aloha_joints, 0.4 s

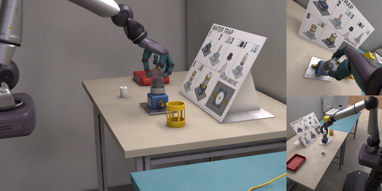R joints -19 18 -21 102 -6 25 19, 583 1 128, 0 0 -100, 97 -24 0, 41, tips 15 18 124, 24 74 125, 6 74 125, -10 43 56, -22 42 51. Torso joints 597. Base. Camera 137 -1566 494, 23 94 -26, 97 -25 -3
[-0.336, 0.317, -0.368, 1.782, -0.101, 0.438, 0.338, 0.43, 0.015, 0.018, 0.124, 0.024, 0.074, 0.125, 0.006, 0.074, 0.125, -0.010, 0.043, 0.056, -0.022, 0.042, 0.051, 0.597, 0.000, 0.000, 0.000]

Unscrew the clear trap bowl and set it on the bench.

[-0.262, 0.307, -0.300, 1.787, -0.040, 0.423, 0.211, 0.27, 0.017, 0.045, 0.117, 0.022, 0.061, 0.122, 0.006, 0.061, 0.121, -0.010, 0.043, 0.055, -0.021, 0.042, 0.051, 0.597, 0.000, 0.000, 0.000]
